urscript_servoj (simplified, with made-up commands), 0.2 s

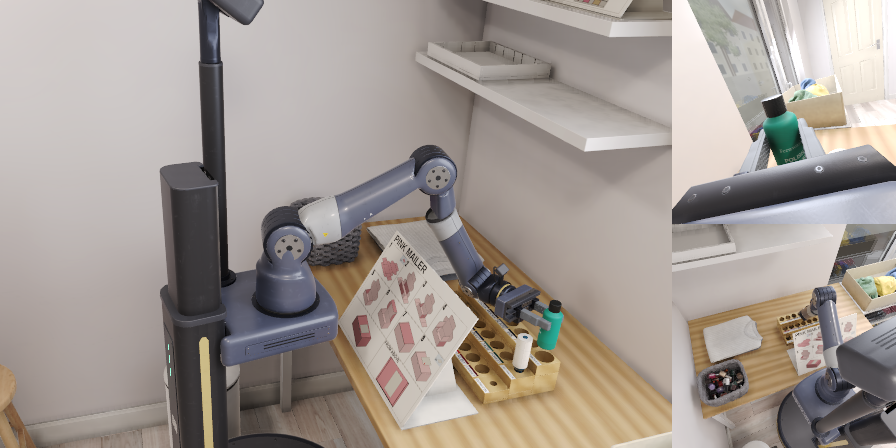R joints 17 69 79 -116 76 -27, 567 -360 188, 22 -98 2, -98 -22 -1, 39. Torso joints 534. Base. Camera -482 -1271 1034, 42 80 -44, 89 -45 4
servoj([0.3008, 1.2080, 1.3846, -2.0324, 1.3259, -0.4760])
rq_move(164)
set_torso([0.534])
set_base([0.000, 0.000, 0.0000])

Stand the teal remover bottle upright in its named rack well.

servoj([0.3117, 1.2204, 1.3695, -2.0424, 1.3183, -0.4759])
rq_move(178)
